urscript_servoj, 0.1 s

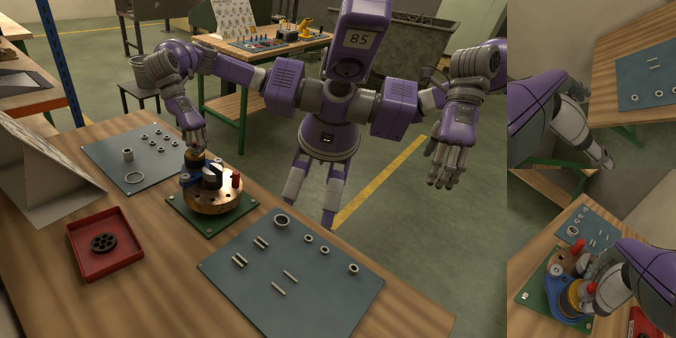R joints -10 114 54 83 135 -77 -52, 512 -332 154, 0 1 -100, 44 90 0, 28, tips 15 25 125, 24 68 125, 7 67 126, -10 40 66. L joints 21 129 42 109 109 -69 44, 487 240 256, 0 0 -100, -100 0 0, 96, tips 15 12 123, 21 -106 124, 4 -106 125, -13 -107 122. Torso joints 318. Base. Camera 1113 24 604, -77 -23 -60, -34 94 8
servoj([-0.1686, 1.9844, 0.9481, 1.4568, 2.3606, -1.3353, -0.9061]) # right
rq_move(181) # right
set_thumb([0.015, 0.025, 0.125]) # right
set_index([0.024, 0.068, 0.125]) # right
set_middle([0.007, 0.067, 0.126]) # right
set_ring([-0.010, 0.040, 0.066]) # right
servoj([0.3604, 2.2490, 0.7280, 1.8970, 1.9028, -1.2077, 0.7629]) # left
rq_move(0) # left
set_thumb([0.015, 0.012, 0.123]) # left
set_index([0.021, -0.106, 0.124]) # left
set_middle([0.004, -0.106, 0.125]) # left
set_ring([-0.013, -0.107, 0.122]) # left
set_torso([0.318])
set_base([0.000, 0.000, 0.0000])

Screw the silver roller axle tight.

servoj([-0.1661, 1.9841, 0.9461, 1.4602, 2.3569, -1.3303, -0.9041]) # right
rq_move(185) # right
set_thumb([0.015, 0.024, 0.124]) # right
set_index([0.024, 0.064, 0.125]) # right
servoj([0.3596, 2.2493, 0.7281, 1.8960, 1.9036, -1.2076, 0.7620]) # left
